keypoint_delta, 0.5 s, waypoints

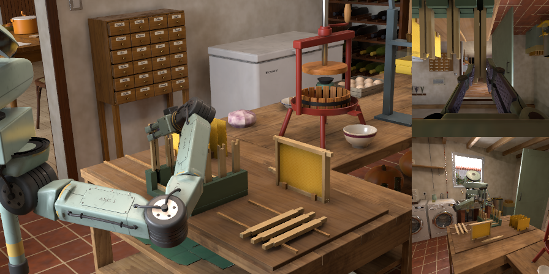R -179 544 1725, -56 42 71, -79 -1 -62, 23. Base. Camera 1583, -2 31 95, 100 5 0

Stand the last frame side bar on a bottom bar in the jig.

R499533499483500485519501513 B500500500
